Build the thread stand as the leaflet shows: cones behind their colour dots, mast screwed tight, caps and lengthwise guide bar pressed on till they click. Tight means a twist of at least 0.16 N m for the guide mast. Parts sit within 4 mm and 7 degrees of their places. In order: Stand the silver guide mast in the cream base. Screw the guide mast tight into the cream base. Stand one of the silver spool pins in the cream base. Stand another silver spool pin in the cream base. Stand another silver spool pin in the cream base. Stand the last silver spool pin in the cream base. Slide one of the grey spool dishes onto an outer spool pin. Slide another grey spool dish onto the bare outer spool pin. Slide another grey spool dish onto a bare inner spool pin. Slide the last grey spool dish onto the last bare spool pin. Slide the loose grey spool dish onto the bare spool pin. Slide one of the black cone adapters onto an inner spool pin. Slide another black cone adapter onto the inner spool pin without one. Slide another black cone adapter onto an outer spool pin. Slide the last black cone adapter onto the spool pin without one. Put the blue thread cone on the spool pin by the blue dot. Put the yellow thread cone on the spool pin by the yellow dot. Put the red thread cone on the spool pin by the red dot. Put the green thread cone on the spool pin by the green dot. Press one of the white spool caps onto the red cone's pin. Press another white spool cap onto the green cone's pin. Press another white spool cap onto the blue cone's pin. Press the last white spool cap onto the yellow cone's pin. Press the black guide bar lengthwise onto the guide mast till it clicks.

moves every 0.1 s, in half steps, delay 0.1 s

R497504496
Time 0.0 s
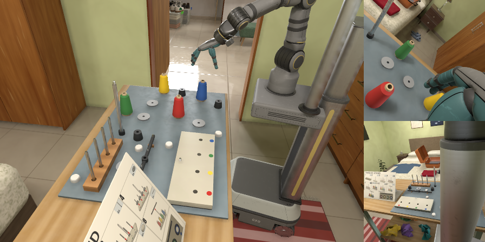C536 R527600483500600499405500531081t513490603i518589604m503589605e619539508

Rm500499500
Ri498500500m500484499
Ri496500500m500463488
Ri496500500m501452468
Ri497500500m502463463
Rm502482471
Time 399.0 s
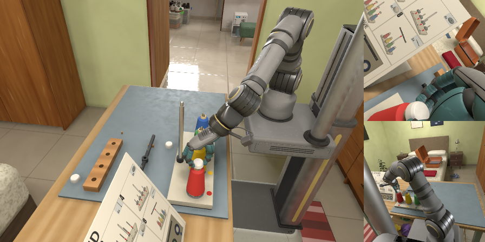C536 R515625369500600500401500483023t513521604i517556605m503556605e584548434

Rt500512498
Rt500514497i500493498
Rt501516496i500492498
Rm501495499
Rt501512497i500494498m500496499
Rt500504499i500498499m500498499
Rt500499500i500501500m499500500
Rt500498500m500501500
Rt500498500i500502500m500502500
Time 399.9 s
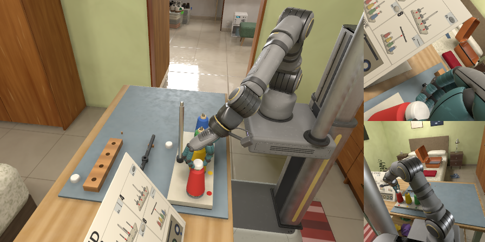C536 R515626369500600500401500483025t513520604i518556605m503557605e584548433

R499502502t500498500i500503500m500503500
Rt500495500i500506500m500506500
Rt500494500i500507500m500507500
Rm501505500
hold
R498496504t500497500i500504500m501503500
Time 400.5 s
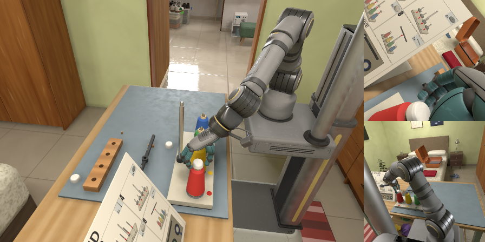C536 R515626369500600500401500483038t513514604i518564605m503565605e584548433

R498478504
R499456502500496500500
R499428502500490500500
R500402504500482500500
R499374506500476500500
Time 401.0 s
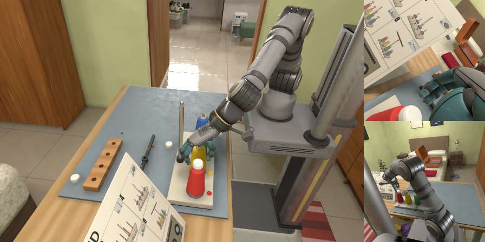C536 R515620369500600500402500482044t512511604i518568605m504567605e585547435

R493358519500472500500
R482356542500470500500
R469370572500468500500
R455400605500466500500
R444432628500466500500
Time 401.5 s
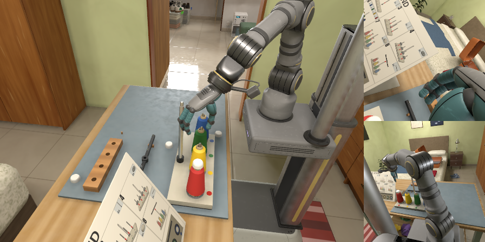C536 R513594374500600500407500464044t512511604i518568605m504567605e588542445

R436464645500466500500
R433484652500466500500
R431494655502466501500
R432506658502466501500
R432532654500466500500
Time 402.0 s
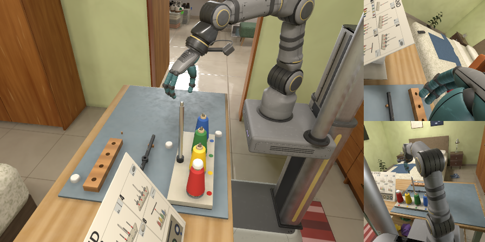C536 R501584401500600500417500444044t512511604i518568605m504567605e590540455

R437556643499466502500
R445592622499466502500
R458626595499466502500
R472652562500466500500
R485670535500466500500
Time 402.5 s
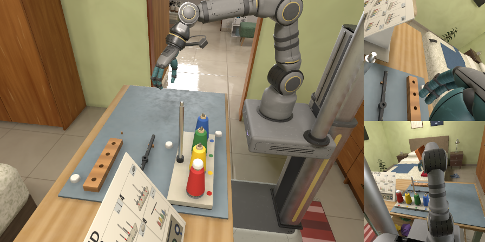C536 R489594427500600500432500427044t512511604i518568605m504567605e582542458

R494676517502466501500
R498678508501468503500
R501676503499468502500
R502668501500470500500e424550505
R501650503500472500500e429550503
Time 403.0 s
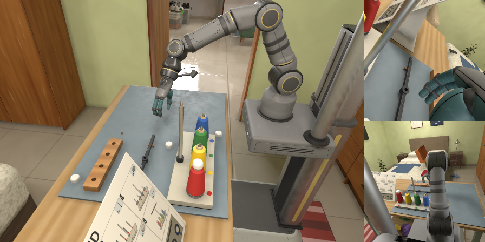C536 R487626431500600500450500413044t512511604i518568605m504567605e569548460

R502626501500478500500e440548504
R501598503499484502500
R501572503499488502500
R499546502
hold
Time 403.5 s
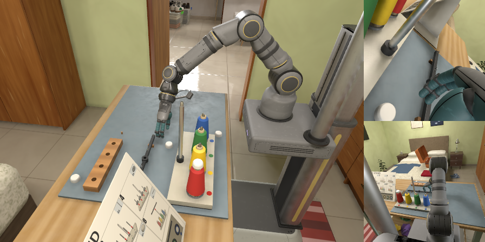C536 R488648431500600500464500407044t512511604i518568605m504567605e557557461

hold
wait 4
R502514501
R502518501
hold
hold
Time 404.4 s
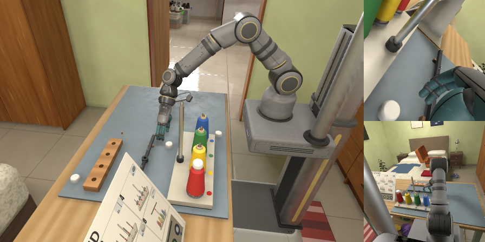C536 R488651431499600500465499406044t512511604i518568605m504567605e556558461

R500514500
hold
hold
hold
R509522500
R518534495
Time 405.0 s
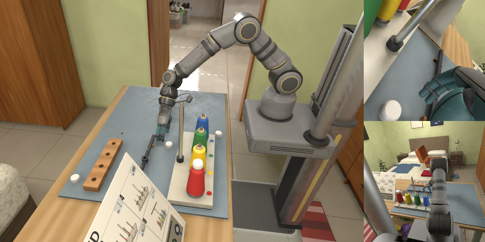C536 R488651431499600500465499406044t512511604i518568605m504567605e556558461

R526550493501500498500
R527558491t500504500i500497500m500498500
R521560494t500506500i500495500m500495500
R512552497
R506538501t500505500i500496500m500496500
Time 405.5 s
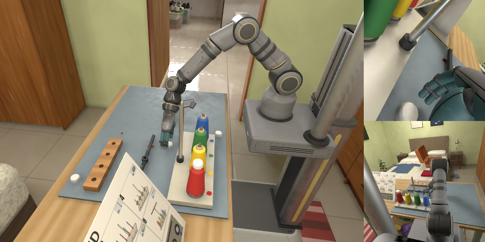C536 R492658430500600500465500406040t513513604i518565605m504566605e555559462

Rt500504500i500496500m500496500
Rt500504500m500496500
R499512502t500504500i500497500m500496500
Rt500504500i500497500m500496500
Rt500504500i500497501m500496500
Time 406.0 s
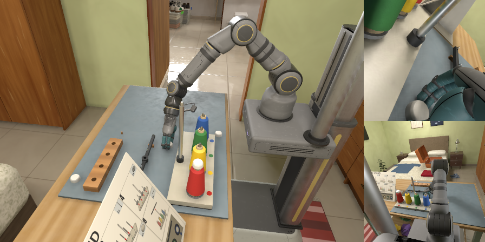C536 R492662430500600500465500406027t513520604i518559605m504559605e553561463

Rt500499500i500497501m500501500
Rt500501500i500501500m499500500
Rt500507498i500498499m500498499
Rt501514497i499494498m500495499
Rt501510498i500495499m500496499
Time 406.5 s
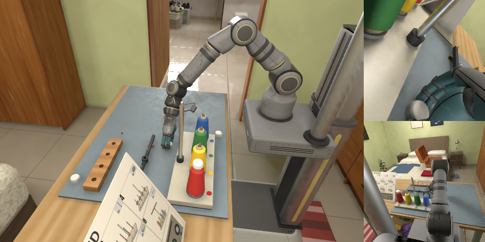C536 R492661430500600500465500406025t513521604i518558605m503559605e553561462

Rt501510498i500494499
R500508500m500495499
R500494500t501511497i499493498
R502474501
R507446504m500495498
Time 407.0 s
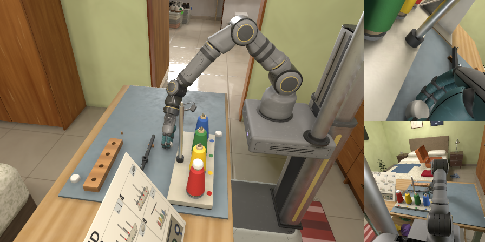C536 R492660430500600500465500406023t513522604i518557605m503558605e554560462

R512420503
R517390506
R523368507
R527354509t500513496i500493498m501495498
R529346510t500515496i500492498m501494498
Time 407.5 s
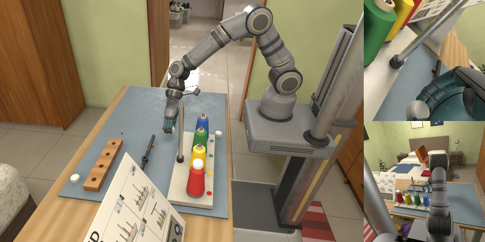C536 R495639430500600500465500406023t513522604i517557605m503558605e564551461

R529344510t501516496i500491498
R529342510
R529346510
R529352510
R526368510
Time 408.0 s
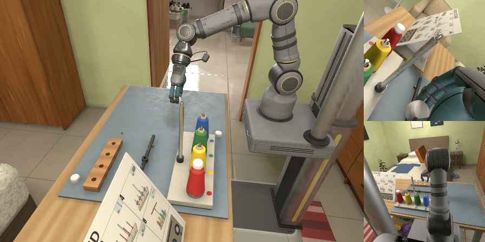C536 R501607432500600500465500406022t513523604i518557605m504558605e581542461

R521390508
R514420507
R511446505
R506472505t501513496i499493498
Rt501510498i499494499m500495499
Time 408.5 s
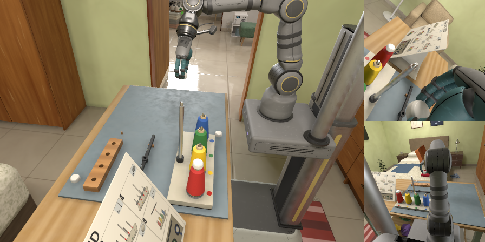C536 R504586433500600500465500406022t513523604i518557605m504558605e588540461

hold
hold
Rt501511497
hold
hold
B500504500
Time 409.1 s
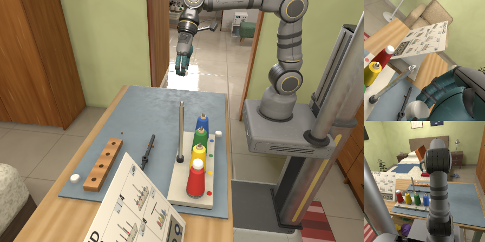C536 R504584433500600500465500406023t513522605i517557605m503558605e589540461

B500512500
R499512497 B500521499
B501530499
B501538499
B501546499
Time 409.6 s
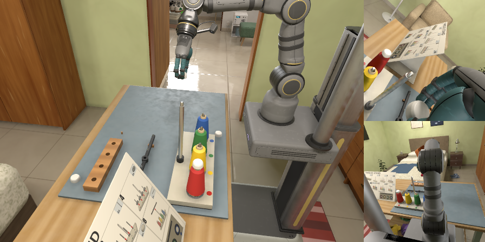C536 R504584426500600500465500406023t513522604i517557605m503558605e588540453

B501552499
B501558499
B501563499
B501566498
B501569498
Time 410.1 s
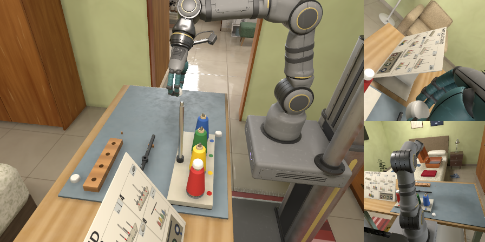C536 R499584397500600500465500406023t513522604i517557605m503558605e584540425

B501571498
B501571499
B501570499
B501568498
B501565498
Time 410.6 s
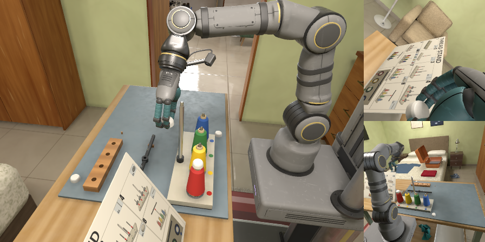C536 R494584360500600500464500407023t513522604i517557605m503558605e579540388

B501561499
B501556499
B501550498
B501543499
B501535499
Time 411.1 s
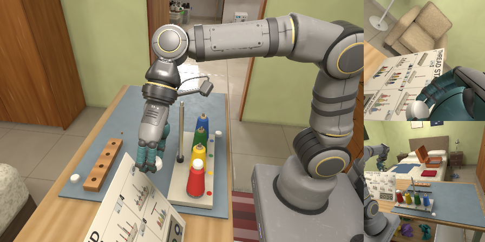C536 R489586329500600500464500407023t513522604i517557605m503558605e574540357

B501527499
B500518500
B500509500
hold
hold
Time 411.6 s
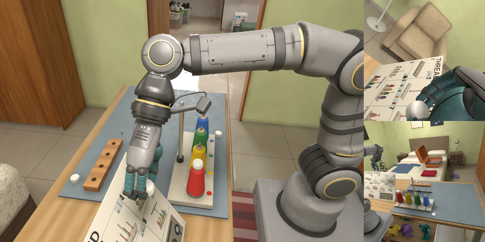C536 R487586317500600500463500407023t513522604i517557605m503558605e572540344

hold
hold
R509508518500504500500
R520518536500506500500
R538520563500512500500
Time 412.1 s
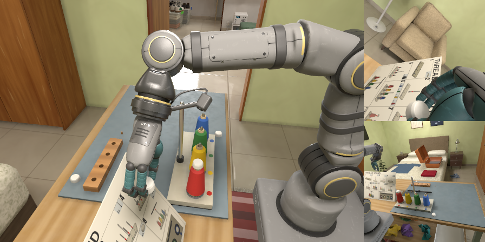C536 R488584318500600500463500407023t513522604i517557605m503558605e572540344

R552522585500516500500t500510497i500494498
R566526610500522500500
R577528629500526500500t500511497
R585530641500528500500t500513497i500493498m500494498
R587530649501530498500t501515496i500492498
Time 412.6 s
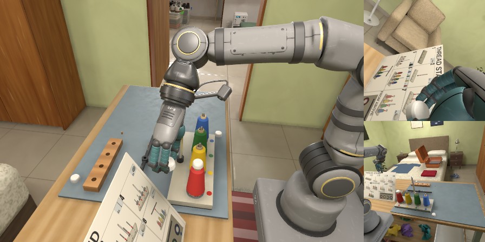C536 R498587335500600500452500412023t512522604i518557605m503558605e584538345

R580532655501530498500t501516496
R571532661501530498500
R557532666501530498500
R544532670501530498500
R528532676501530498500
